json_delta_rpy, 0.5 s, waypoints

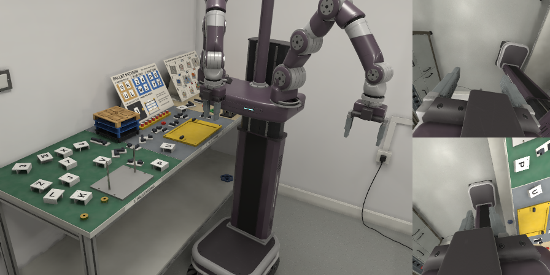R 287 -22 290, 0 0 -100, 0 -100 0, 37. L 173 529 324, 0 0 -100, 0 -100 0, 94. Base. Camera 1376 717 817, -74 -52 -43, -59 81 4

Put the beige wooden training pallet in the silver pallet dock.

{"right": {"position": {"x": 9.0, "y": -196.3, "z": -19.4}, "rotation": {"roll": 0.0, "pitch": 0.0, "yaw": 0.5}}, "left": {"position": {"x": 0.1, "y": -0.3, "z": 0.0}, "rotation": {"roll": 0.1, "pitch": 0.0, "yaw": 0.0}}}
